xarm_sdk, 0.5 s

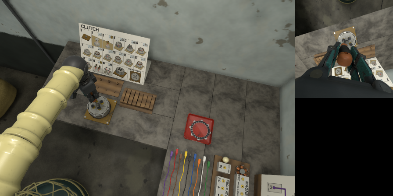R 773 -185 270, 0 4 -100, 40 92 3, 31. Base. Camera 543 -580 1071, 37 17 -91, 41 -91 0
arm.set_servo_cartesian([773.5, -185.1, 270.2, 178.1, -0.9, 156.6])
arm.set_gripper_position(235)
base.move(0.0, 0.0, 0.0)

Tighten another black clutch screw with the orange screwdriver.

arm.set_servo_cartesian([769.8, -185.7, 267.7, 179.1, -0.7, 90.4])
arm.set_gripper_position(0)
base.move(0.0, 0.1, 0.0)
